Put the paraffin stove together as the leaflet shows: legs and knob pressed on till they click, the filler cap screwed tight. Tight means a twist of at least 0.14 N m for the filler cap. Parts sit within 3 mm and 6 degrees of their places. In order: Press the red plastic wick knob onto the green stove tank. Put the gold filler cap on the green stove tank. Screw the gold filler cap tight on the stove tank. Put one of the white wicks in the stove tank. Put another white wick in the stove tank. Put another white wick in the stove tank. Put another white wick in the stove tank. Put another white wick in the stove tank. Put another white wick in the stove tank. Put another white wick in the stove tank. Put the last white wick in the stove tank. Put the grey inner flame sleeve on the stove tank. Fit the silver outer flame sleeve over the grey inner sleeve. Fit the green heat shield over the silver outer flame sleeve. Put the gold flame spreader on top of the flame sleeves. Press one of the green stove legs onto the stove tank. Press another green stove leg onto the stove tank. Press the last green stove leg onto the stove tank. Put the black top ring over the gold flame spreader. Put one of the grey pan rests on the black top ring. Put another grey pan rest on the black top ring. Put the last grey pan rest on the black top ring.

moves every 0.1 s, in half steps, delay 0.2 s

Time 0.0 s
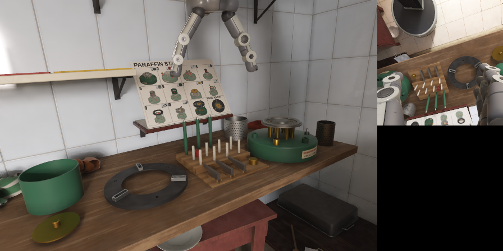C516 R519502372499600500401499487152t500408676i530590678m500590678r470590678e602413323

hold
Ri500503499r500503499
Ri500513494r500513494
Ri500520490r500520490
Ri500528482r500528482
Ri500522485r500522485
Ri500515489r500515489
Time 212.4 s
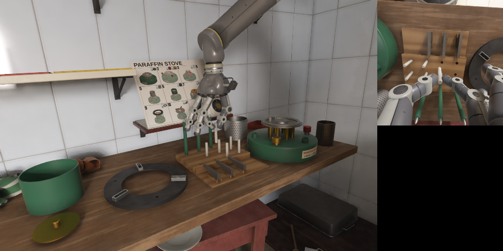C516 R528548428499600500412499453005t500484675i530594676m500512678r470598675e595440365

R582454521
R585462528
R587474538
R588486546e543500507
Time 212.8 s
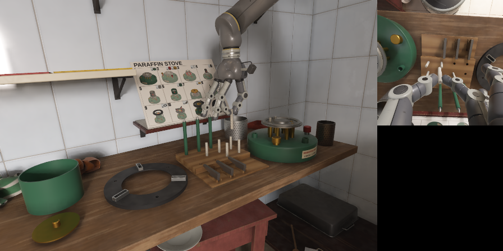C516 R543539431499600501412500453005t500484675i530594676m500512678r470598675e602434361

R586494549
R587498551
R585498550
R584496548
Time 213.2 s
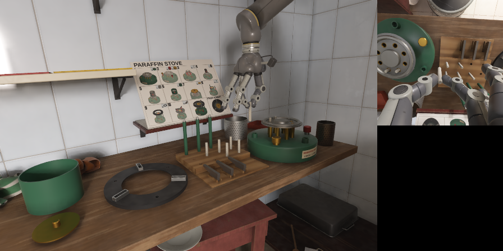C516 R565536443499600500412499453005t500484675i530594676m500512678r470598675e613434363

R582494544
R581496545
R576498544
R571500542
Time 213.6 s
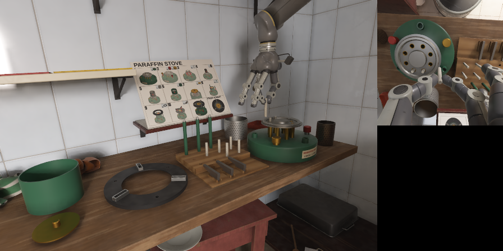C516 R581535452499600500412499453005t500484675i530594676m500512678r470598675e618436365

R563504537
R553508529
R542512521
R533512515
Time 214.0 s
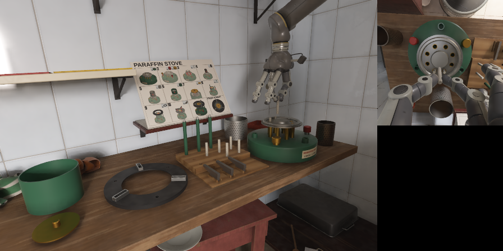C516 R597536461499600500412499453005t500484675i530594676m500512678r470598675e624441370

R528510513
R519508510
R510504505502500499500
R504502500
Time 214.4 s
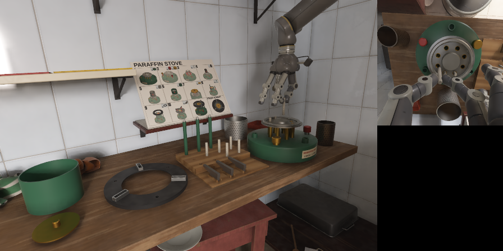C516 R603538464499600500412499453005t500484675i530594676m500512678r470598675e627443372

hold
hold
hold
R502502499
R502504499498500501500
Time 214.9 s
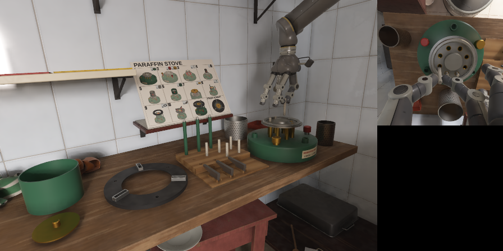C516 R604539464500600501412500453005t500484675i530594676m500512678r470598675e627443372

R501508502499500503500
R501510502499500503500
R500510500499500503500
R500510500499500503500
